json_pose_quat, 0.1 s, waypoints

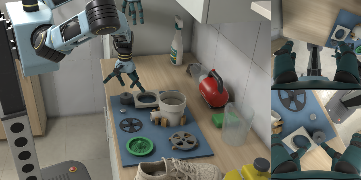R 362 -230 116, -1 -1 -100, -64 76 0, 112, tips 19 -92 115, 19 92 115, -19 21 131, -19 -21 131. L 493 -22 346, 0 0 -100, 0 -100 0, 112, tips 19 66 131, 19 -66 131, -19 -66 131, -19 66 131. Camera -80 -1257 790, 37 77 -53, 90 -43 0
{"right": {"position": [0.362, -0.230, 0.116], "rotation": [0.005, 0.343, -0.939, 0.003], "gripper": 0.112, "thumb": [0.019, -0.092, 0.115], "index": [0.019, 0.092, 0.115], "middle": [-0.019, 0.021, 0.131], "ring": [-0.019, -0.021, 0.131]}, "left": {"position": [0.493, -0.022, 0.346], "rotation": [0.001, -1.000, 0.000, 0.001], "gripper": 0.112, "thumb": [0.019, 0.066, 0.131], "index": [0.019, -0.066, 0.131], "middle": [-0.019, -0.066, 0.131], "ring": [-0.019, 0.066, 0.131]}}

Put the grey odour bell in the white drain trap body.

{"right": {"position": [0.360, -0.214, 0.092], "rotation": [-0.001, 0.372, -0.928, -0.002], "thumb": [0.019, -0.092, 0.114]}, "left": {"rotation": [0.001, -1.000, 0.000, 0.000]}}
